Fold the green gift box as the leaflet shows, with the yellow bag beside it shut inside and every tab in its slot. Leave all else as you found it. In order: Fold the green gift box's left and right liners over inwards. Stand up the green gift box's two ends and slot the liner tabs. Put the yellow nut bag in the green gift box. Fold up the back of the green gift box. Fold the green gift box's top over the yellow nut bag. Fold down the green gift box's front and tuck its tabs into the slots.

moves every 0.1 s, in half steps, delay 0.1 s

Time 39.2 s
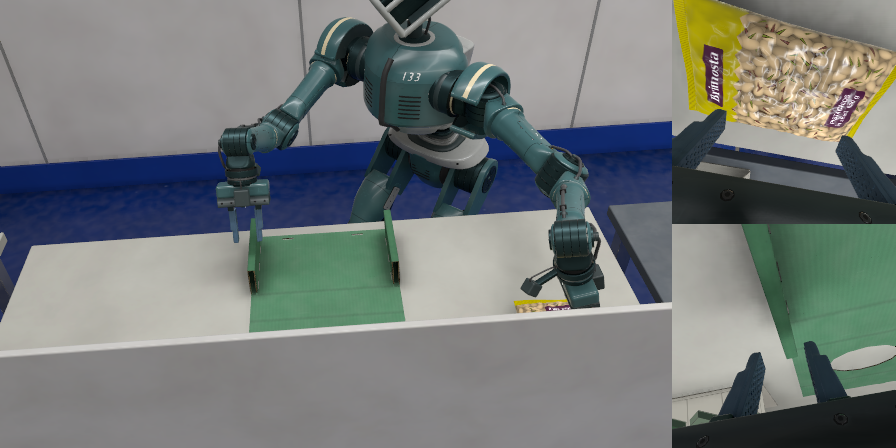C542 R435754523502590456600500505040e449741611 L598751455526597501496499600110e602719524

hold
L501522498
L503546497500498500500
L502566494
L501576496
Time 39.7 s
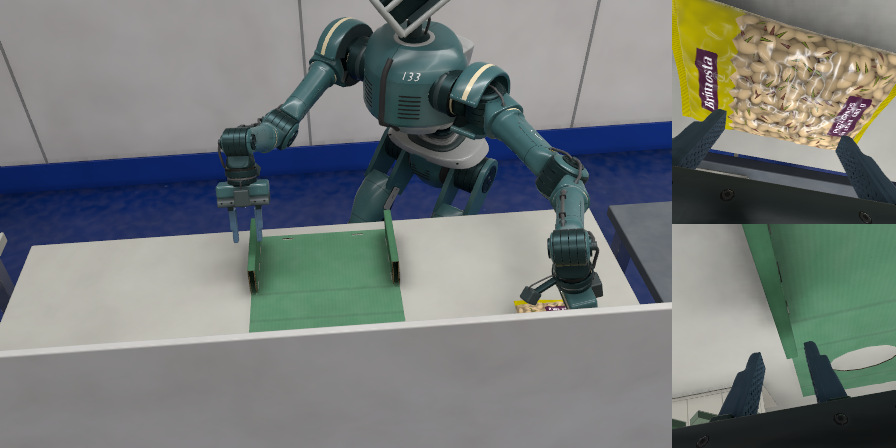C542 R435754523502590456600499505040e449741611 L598757455526597502496499600110e603721525

L501574498
L501564498
L500552500
L500548500
L501544498500500500500
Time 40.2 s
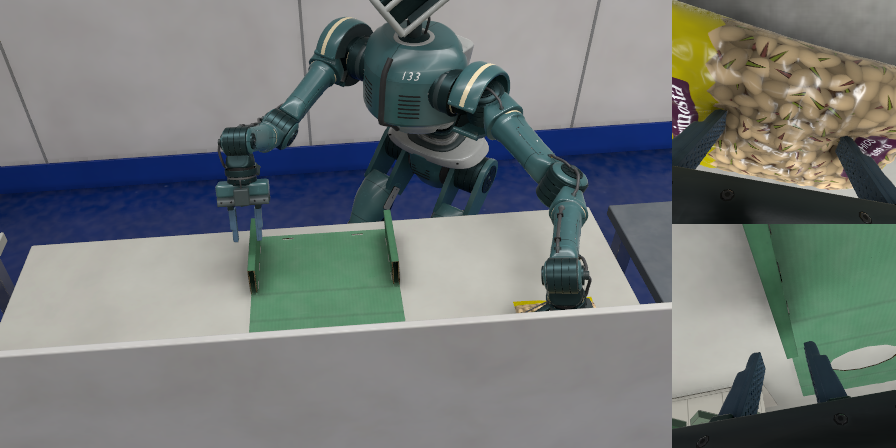C542 R435754523503590456600499505040e449740611 L598773455526597501495500600110e604728526

L501538498
L503530500
hold
hold
hold
L501522498503500500490
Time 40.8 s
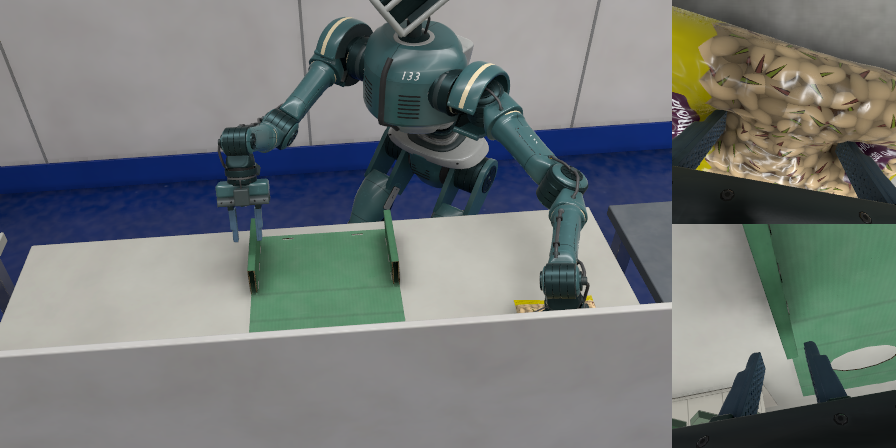C542 R435754523503590456600499505040e449741611 L598776455526597501495501600109e605729526

L501520498503500500490
L503520500500500500490
L503520500500500500490
L503518500503500500490
L501518498503500500490
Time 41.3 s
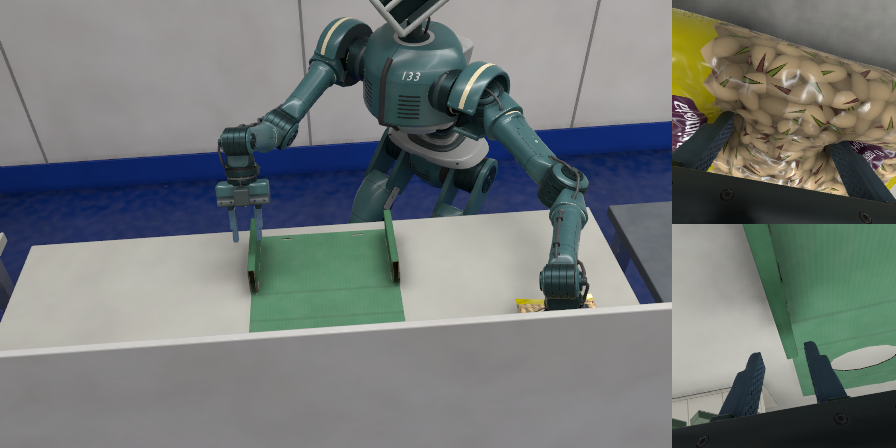C542 R435754523503590456600499505040e449741611 L598777455526597500495501600092e605730526

L501516498502500501490
L501516498502500501490
L503516500501502498490
L500514500501502498490
L503514500500500500490
